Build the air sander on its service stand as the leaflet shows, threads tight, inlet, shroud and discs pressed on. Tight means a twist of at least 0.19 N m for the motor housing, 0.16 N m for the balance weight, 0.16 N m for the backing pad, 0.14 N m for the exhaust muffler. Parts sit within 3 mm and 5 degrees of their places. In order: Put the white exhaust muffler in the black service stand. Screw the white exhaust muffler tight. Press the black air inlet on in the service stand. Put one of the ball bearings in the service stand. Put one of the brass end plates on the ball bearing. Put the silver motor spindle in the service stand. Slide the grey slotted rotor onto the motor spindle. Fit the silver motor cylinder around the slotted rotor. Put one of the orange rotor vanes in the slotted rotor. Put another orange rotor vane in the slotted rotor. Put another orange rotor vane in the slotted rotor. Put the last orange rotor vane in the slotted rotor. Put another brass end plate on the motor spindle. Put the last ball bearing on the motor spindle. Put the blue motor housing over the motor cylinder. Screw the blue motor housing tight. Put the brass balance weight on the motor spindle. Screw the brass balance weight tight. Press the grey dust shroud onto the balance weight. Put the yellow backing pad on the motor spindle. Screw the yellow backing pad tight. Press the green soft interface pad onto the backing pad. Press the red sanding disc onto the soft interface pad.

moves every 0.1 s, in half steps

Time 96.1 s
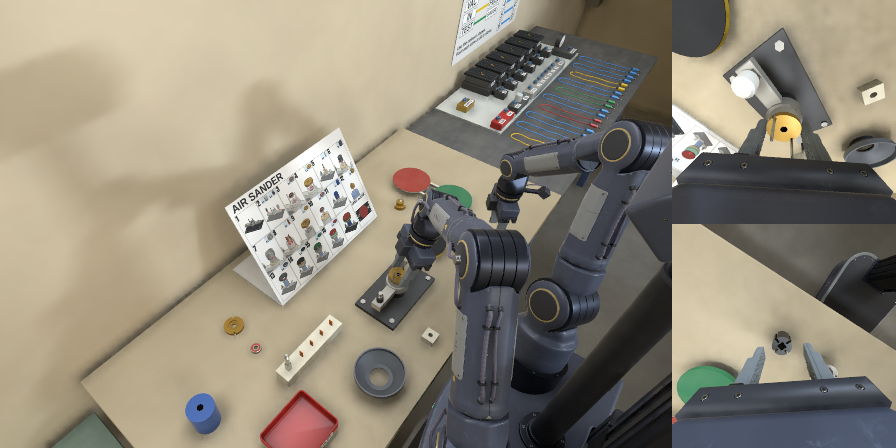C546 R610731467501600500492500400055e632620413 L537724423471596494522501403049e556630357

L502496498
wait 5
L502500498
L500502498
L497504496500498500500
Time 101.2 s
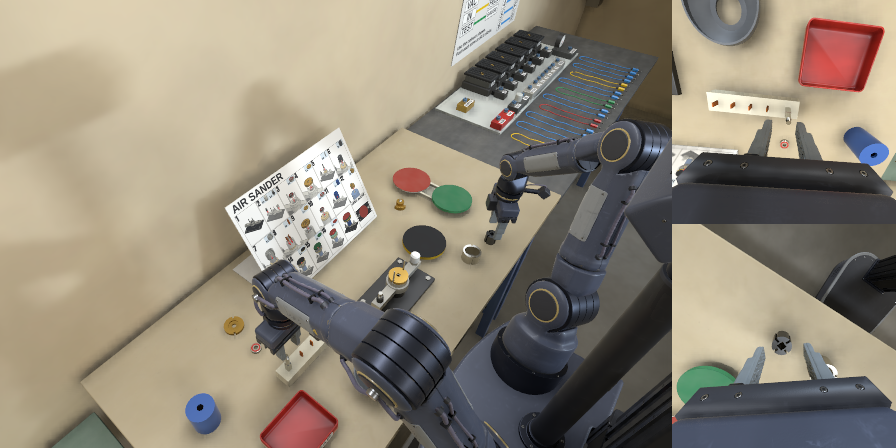C546 R610731467501600500492500400055e632620413 L472716367500600501437501423034e517621313

hold
hold
L502498498500500500500
hold
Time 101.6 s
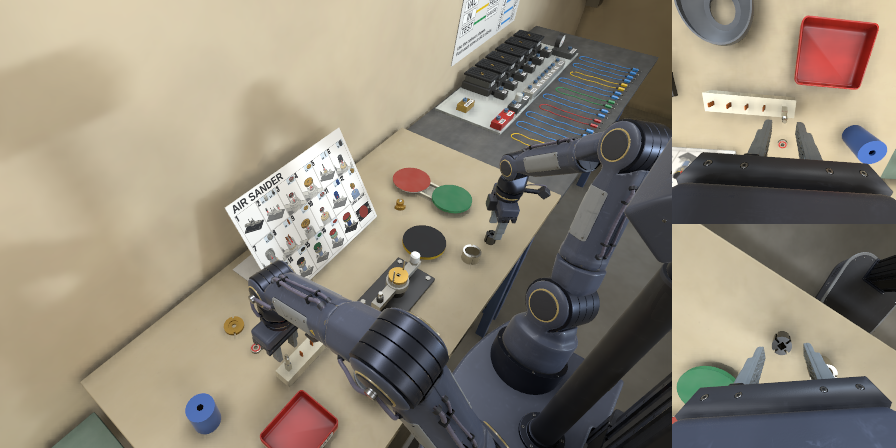C546 R610731467501600500492500400055e632620413 L471716366500600500436500423034e517622314

hold
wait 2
L502516498
L504534497500498500500
L504542497
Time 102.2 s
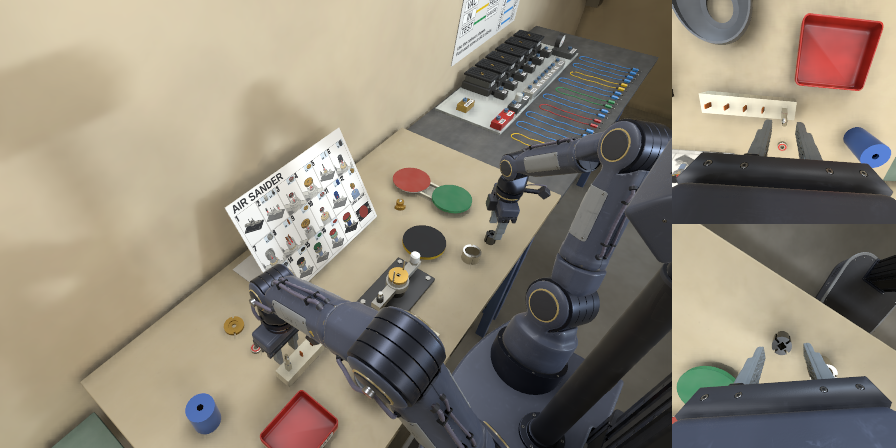C546 R610731467501600500492500400055e632620413 L471720366500600500436500423034e516622315

L502542500
L500540500
L502538500
L502532500
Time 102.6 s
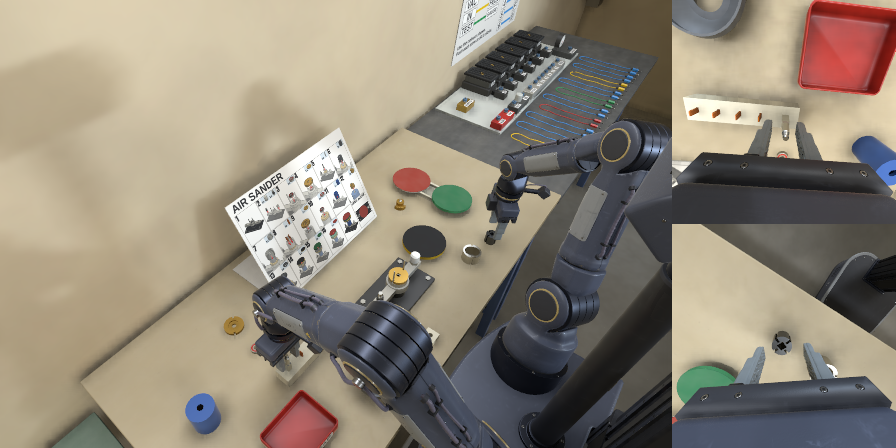C546 R610731467501600500492500400055e632620413 L471729367500600500437500423034e513624318

L502526498
L502512498
hold
hold
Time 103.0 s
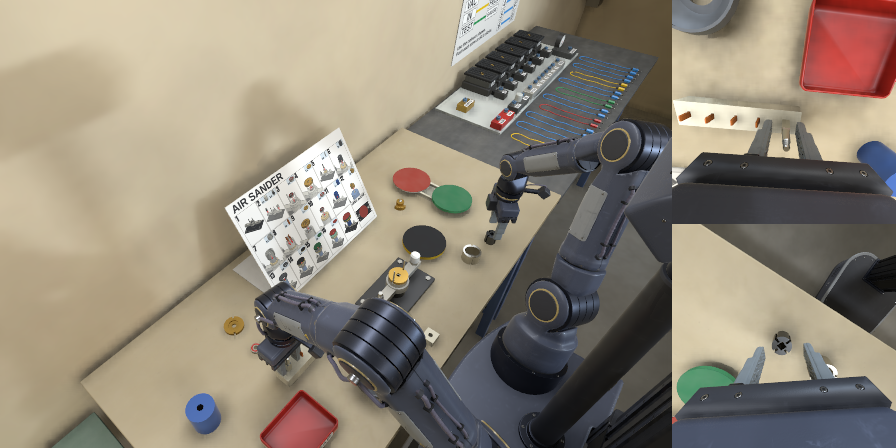C546 R610731467501600500492500400055e632620413 L471732367500600500437500423034e512625320

L502500498500500500467
hold
hold
L500498500
hold
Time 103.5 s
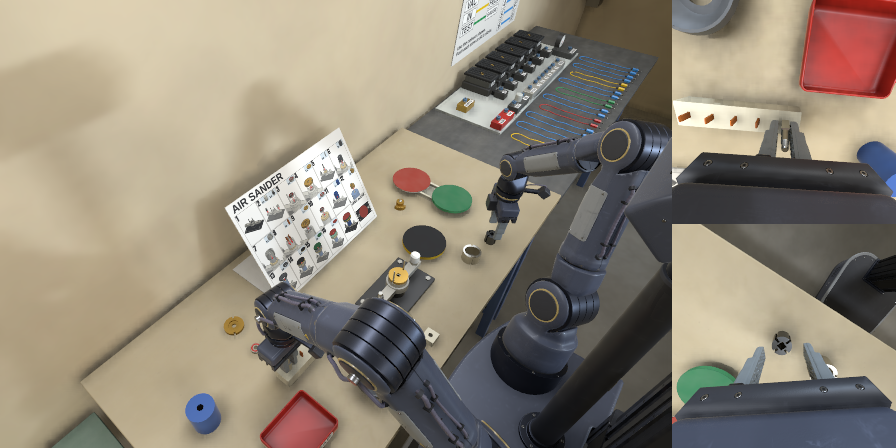C546 R610731467501600500492500400055e632620413 L471732366500600499437500423011e511625320

L502498502502500500500
hold
hold
L502474502
L502446502
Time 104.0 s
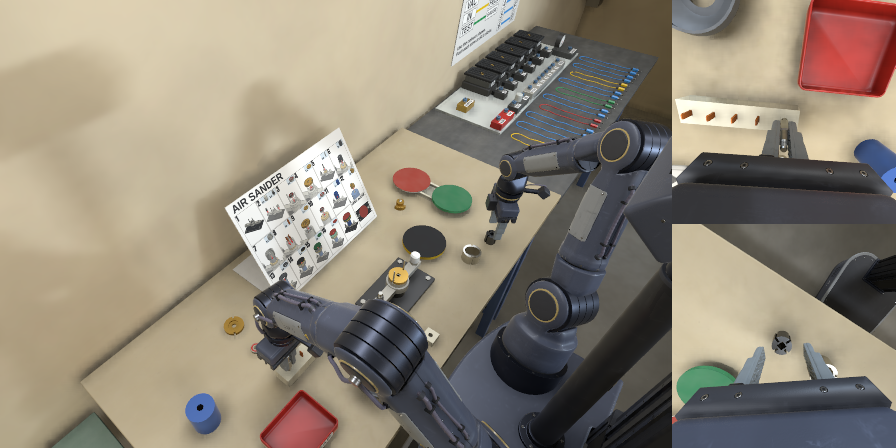C546 R610731467501600500492500400055e632620413 L471729366500600500437500422010e512625319

L508426507502502500500
L519420514500508500500
L542436534500528500500
L564456552500546500500
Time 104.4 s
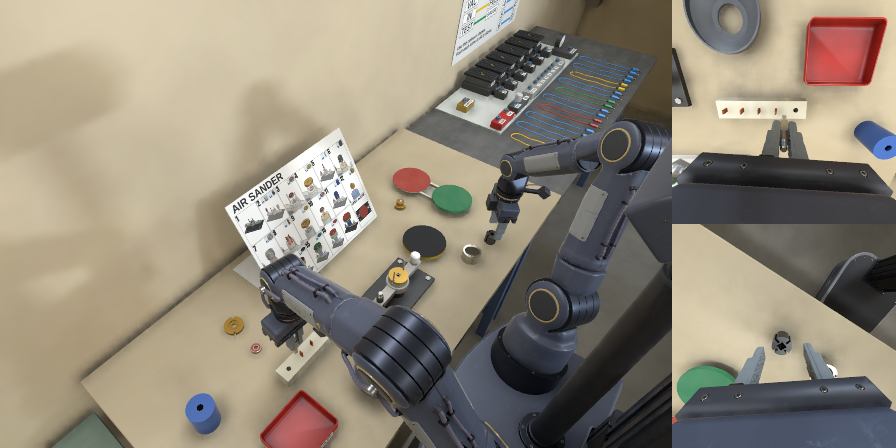C546 R610731467501600500492500400055e632620413 L475716370500600500430500429010e517621314

L574470562500554500500
L577476564500554500500
L579476567500554500500
L579476567500554500500
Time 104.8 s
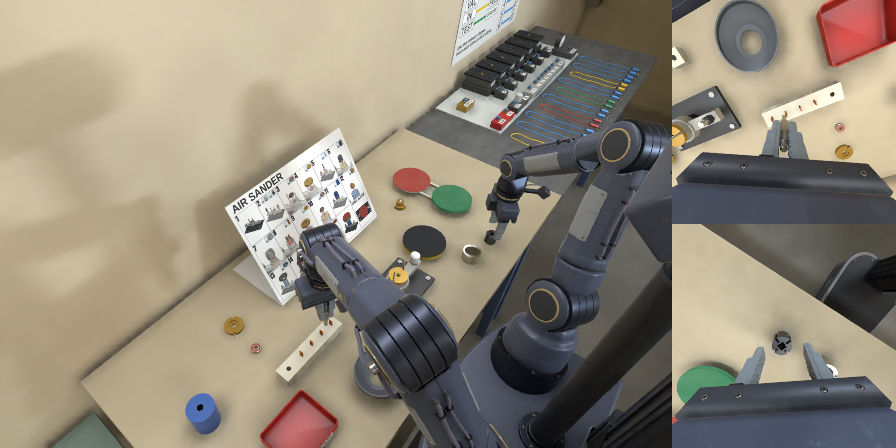C546 R610731467501600500492500400055e632620413 L494709386500600500406500467010e520621318

L579474567500554500500
L579474563502552500500
L575472564502552500500
L573470565500554498500
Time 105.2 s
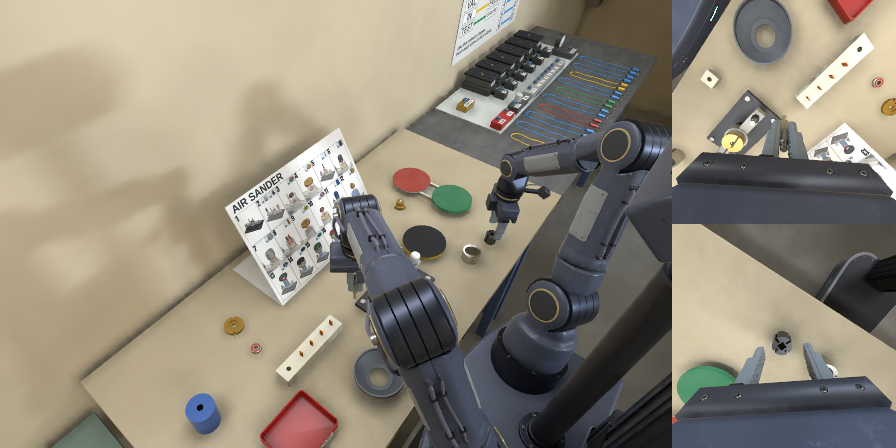C546 R610731467501600500492500400055e632620413 L510704400500600500400500506010e522621325

L577470564500554500500
L580472561500552500500
L582472561502554500500
L575478558502552500500
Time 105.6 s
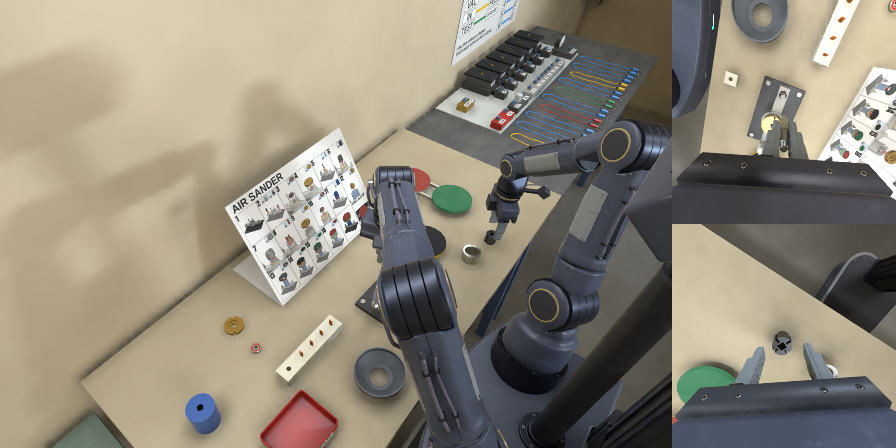C546 R610731468501600500492500400055e632620413 L527698414500600500411500545010e525624336

L564492550502546500500
L551508540500538500500
L530528524500522500500
L512544510
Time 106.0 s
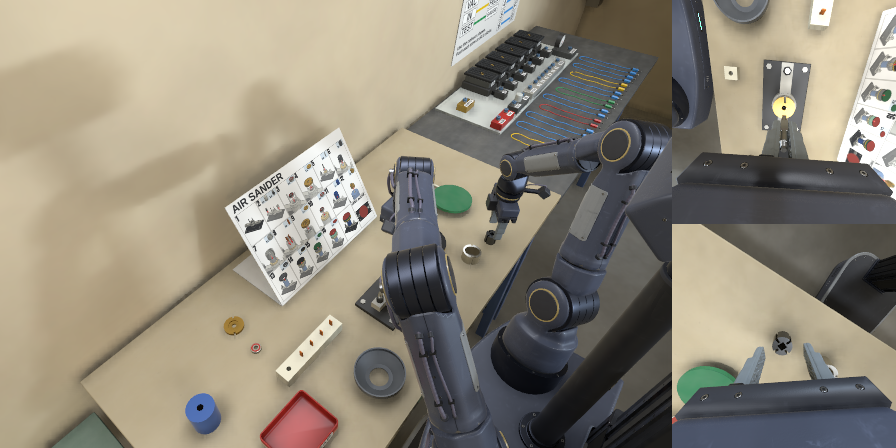C546 R610731468501600500492500400055e632620413 L536702422500600500423500564010e527627345

L502548500
L500542498
L500532498
L502520498
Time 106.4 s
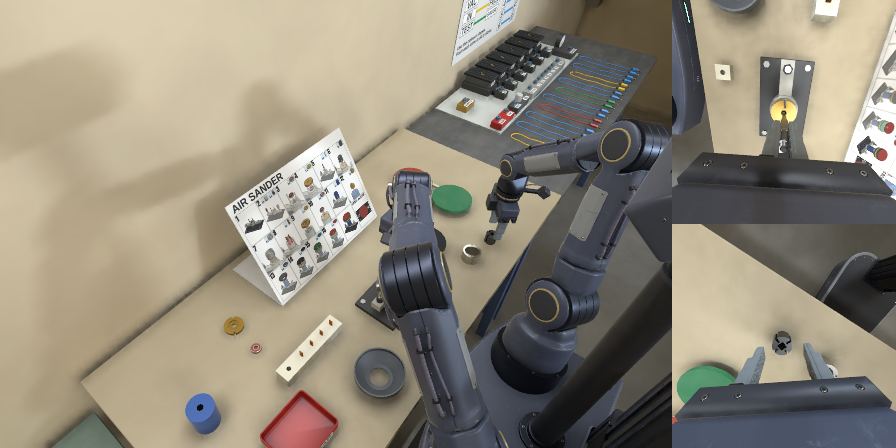C546 R610731467501600500492500400055e632620413 L537710422500600500423500564010e526629348

hold
hold
hold
L500498498
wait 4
